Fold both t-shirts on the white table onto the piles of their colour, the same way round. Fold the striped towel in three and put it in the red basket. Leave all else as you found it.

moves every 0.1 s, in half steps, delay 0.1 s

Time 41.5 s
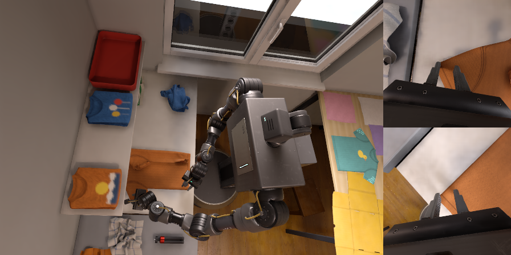C569 R538850276474588461417500556032e581799370 L459851259456590505511500599032e550782226

R500512500 L504512499
R500514500 L502514500
R500510500 L502512500
R500506500
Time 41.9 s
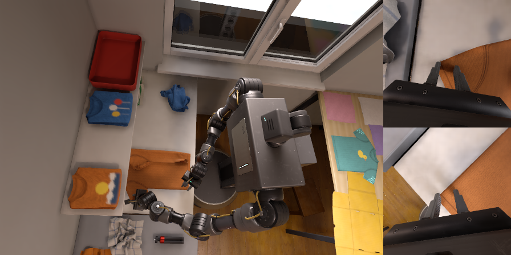C569 R538853276474588461417500556032e581799369 L459853259456590505511500599032e550782226

L502504500
hold
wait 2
R497504503500500500490 L501504504500500500490
R495504505 L501504506
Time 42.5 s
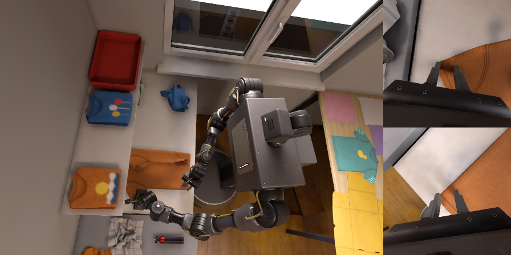C569 R538853276474588461417500556032e581799369 L460853259456590505511500599032e550782226

L501504506
hold
R498504502 L500504502500500498497
hold
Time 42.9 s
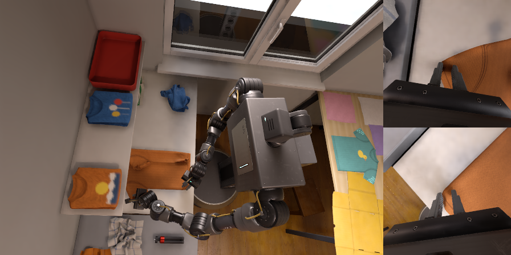C569 R538853276473588461417500556022e582799370 L460853260456590505511500599023e550782227

hold
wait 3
R495504505500500500490 L501504504500500500491
R492504506 L502504509
hold
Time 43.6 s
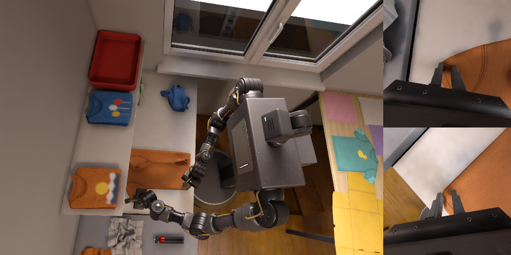C569 R537853277473588461417500556017e582799370 L460853260456590504510500599020e550782227

R497504503502500498497
hold
R500504502500500500503
hold
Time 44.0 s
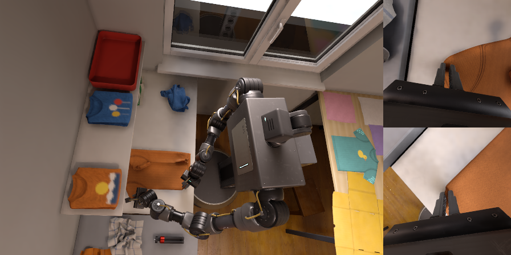C569 R537853277474588461417500556008e582799370 L460853261456590504510500599011e550782227

hold
hold
R495504503502500498495 L501504504500500500495
R493504505502500498495 L500504508500500500495
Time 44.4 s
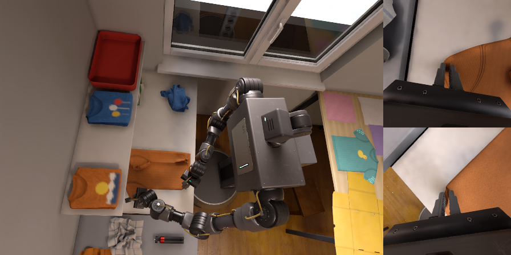C569 R536853277474588460417500556011e582799370 L460853261456590504510500599011e550782227

R495504505500502500495 L500504508500500498495
R497502503500502500495
L502504500500500500495
hold
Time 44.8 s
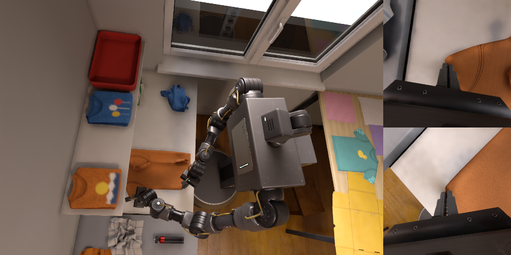C569 R536853278474588461417500556004e582799370 L460853262456590504510500599002e550782228

hold
R500504502500500500490
hold
hold
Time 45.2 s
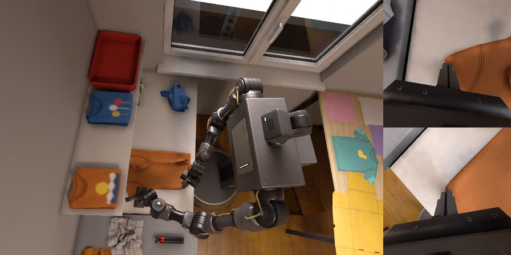C569 R536853278474588461417500556003e582799370 L460853262456590504510500599002e550782228

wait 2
R500494502500500500500 L502484502500502500500
R499484504498500502500 L501462506500504500500
R499478506495500503500 L499452512500506502500
R500480508495498503500 L500454520500506502500
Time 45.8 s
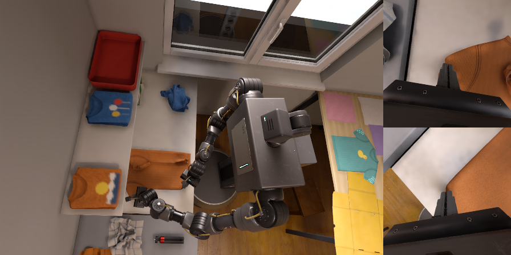C569 R536851278473588460417500556003e582799371 L460849263456590505512500599002e551783227

R502482509495498503500 L500456527502504502500
R502482511495500503500 L501458533502504502500
R501484513495500503500 L502462537500504502500
R499484514495500503500 L501464541500504502500e490496516
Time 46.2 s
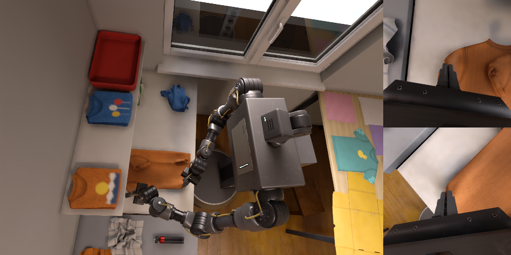C569 R536847280471586457417500555003e583799375 L460840268454589507515500599002e551783228

R500486516495500503500 L502468548502504502500
R500488518495500503500 L502472554502506502500
R502490519495498503500 L502476556500506502500
R502492519495498503500 L502480556500504502500
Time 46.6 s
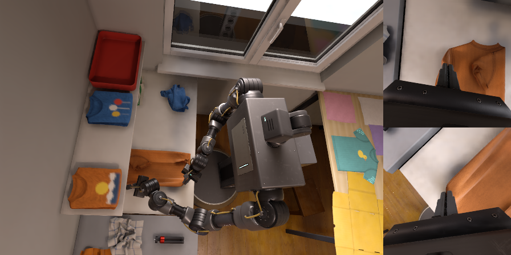C569 R536844283469583454417500555003e584799380 L461833278453588509519500598002e549783232

R500494518495500503500e502498527 L503486560502504502500
R500494518 L502490556502506502500
R499496512498500502500 L500494535
hold
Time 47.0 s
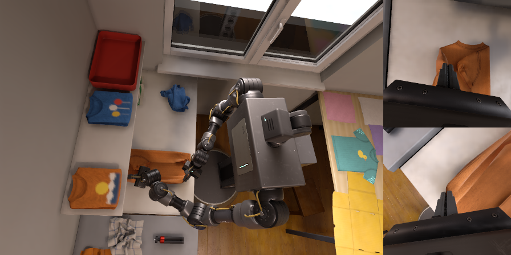C569 R536842287468581451416500555003e586799385 L461829291452587511522500598002e547782238

hold
hold
hold
hold
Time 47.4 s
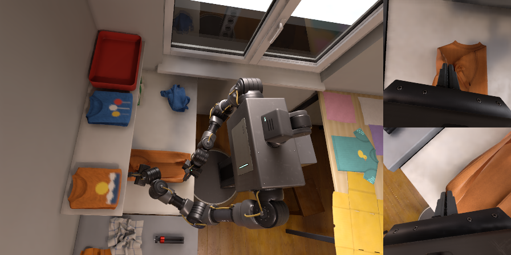C569 R536842288468581451416500555003e586799386 L461829292452587511523500597002e547782239

hold
R502500509498500502500 L501500525500502500500
R502500517 L503502550500504502500
R501502523495498503500 L502504562500504502500
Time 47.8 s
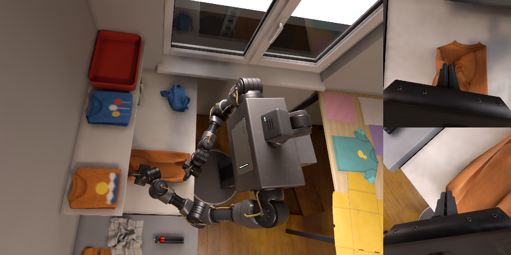C569 R536842288468580450416500555003e586799387 L461829294452587512523500597002e546781240

R501502523495498503500 L502508562502504502500
R501506521495500503500 L501514558502504502500
R500506516495500503500 L503520552502506502500
R501508515495500503500 L502524546501506504500
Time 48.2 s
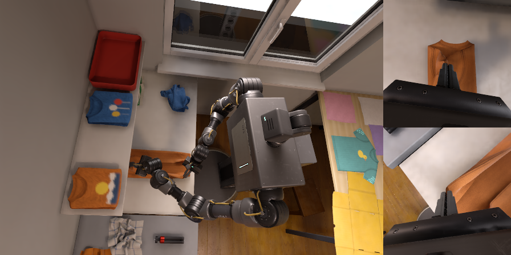C569 R536843293466578448416500554003e588798392 L461831307451586513526500597002e544779247

R501510515495500503500 L502526544
R501514515495500503500 L503530540500504502500
R501514515495498503500 L502534535500506502500
R502516511495498503500 L502538529502506502500
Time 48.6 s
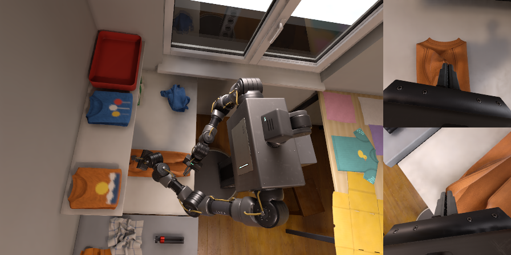C569 R536845296465576445416500554003e589797396 L462837316450585515529500596002e542778253

R501516506495500503500 L501540521502506502500
R499516504495500503500 L501542513502504502500
R500516502 L502540509502504502500
R502510502498500502500 L501524504
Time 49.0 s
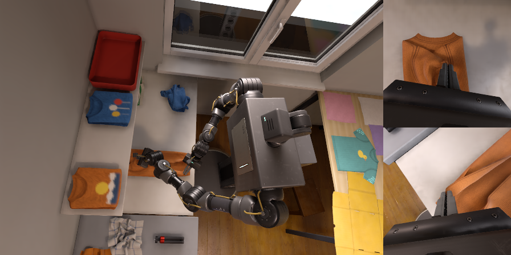C569 R536849298463573442416500553003e590796399 L462846321449584518533500594002e542777259

L500508500
hold
hold
hold
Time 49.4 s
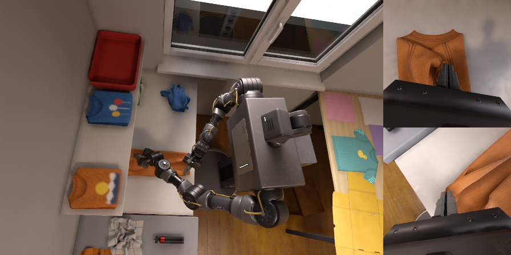C569 R537850298463572441416500553003e591796399 L462849322449584519534500594002e542776260

hold
R499500504500500500533 L501502506500500500534
R500502508 L500502510
R501502515 L501500515
R500500516 L500502516
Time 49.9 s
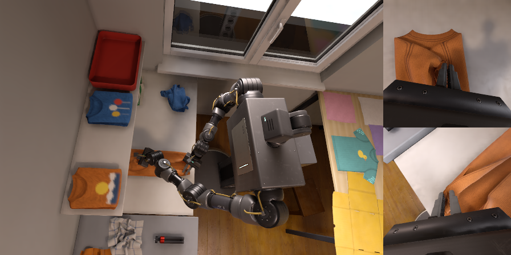C569 R537850300463572441416500554020e591796400 L462849323449584519534500594011e542776262

R500500516 L502502519
R502500517 L501500523
R502500519 L502498527
R502500519 L502498529e491482531
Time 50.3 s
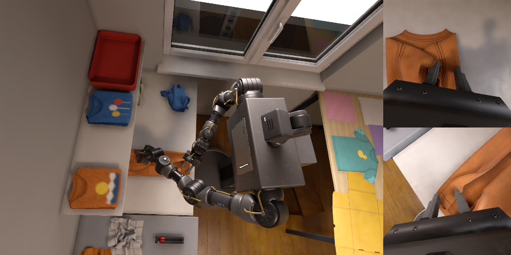C569 R537850303463572441415500553036e591795403 L462850328449584519534500594036e542774266

R500500520 L503500525e490480526
R499496522 L500498516e493486515
R501488525502504498500 L506488508500504500500
R502478527507510495500 L513476495500508500500
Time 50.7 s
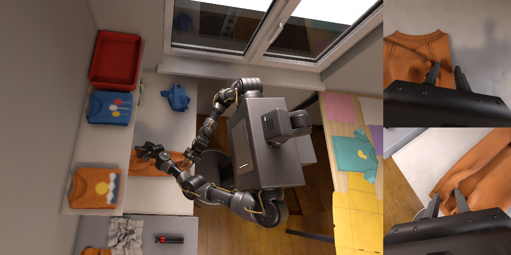C569 R537850308463572441416500554036e592794407 L463849333449584519534500594036e540771271

R502464527508512494500 L523460487500510500500
R504456528508512494500 L532450485500510500500
R504460528507512495500 L536454484500510500500
R503470525507512495500 L536464484500508500500
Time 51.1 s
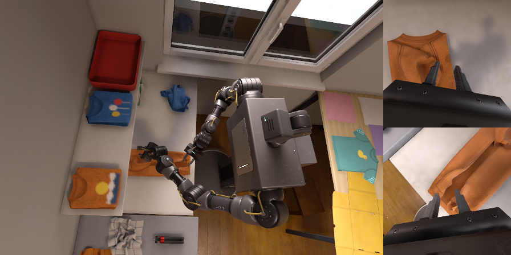C569 R538842314461577449421501561036e594792411 L469840330450584522541500591036e541776260

R500484516505508497500 L523480489
L507494495500502500500
R500500500
hold
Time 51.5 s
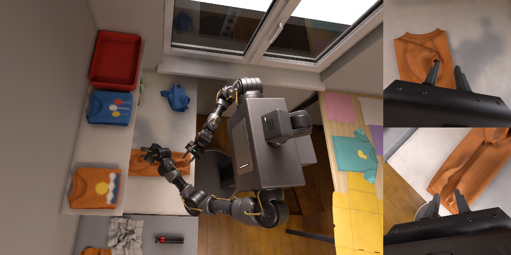C569 R538839317460579453424500565036e596792412 L473836328451584524544500590036e544779253

hold
hold
hold
hold
hold
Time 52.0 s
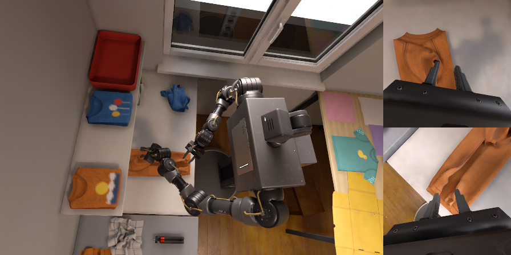C569 R538839317460579453424500565036e596792412 L472837328451584524544500590036e544779253

R500498510502506498500 L522496482500504498500
R501498521503510497500 L543496463498506498500
R505498524505512497500 L554498441498508498500
R504498526505514497500 L559496431498508498500
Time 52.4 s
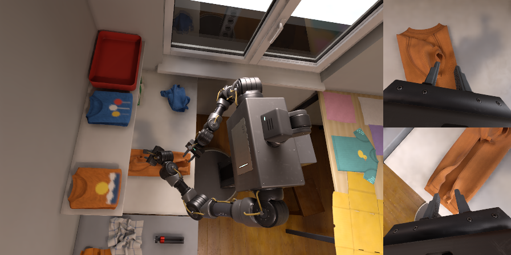C569 R538839320459580456427500568036e597792412 L478836323453584525547500588036e547782248

R503498525505514495500 L564498424498508498500e552526424
R501498525505514495500 L567500423498508498500e554522426
R501500521503514497500 L568500425499510496500
R504500517503512497500 L570500434499508496500
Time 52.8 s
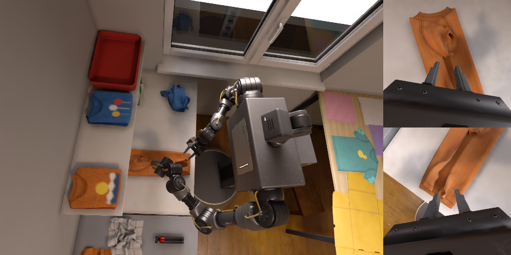C569 R539838325458583463434501575036e602791412 L492835307456585527552500585036e558788232

R503500515505512497500 L573500449498508498500
R504500511505512497500 L573502467498508498500
R503504505503510497500e512508476 L571506483
R502508502503508497500 L574512492
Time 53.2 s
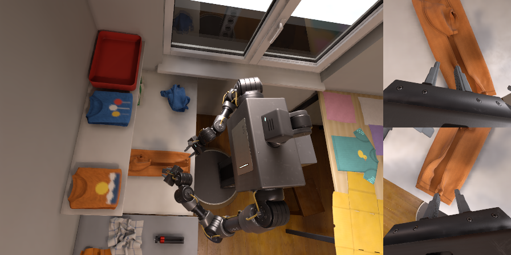C569 R540838328457584468441500581036e606792408 L507835297459586529557500582036e571791222

R502510502502508498500 L578516499e536498459
R502510500502506498500 L576518499
R502514500502506498500 L576522499
R502514500500506498500 L572524500
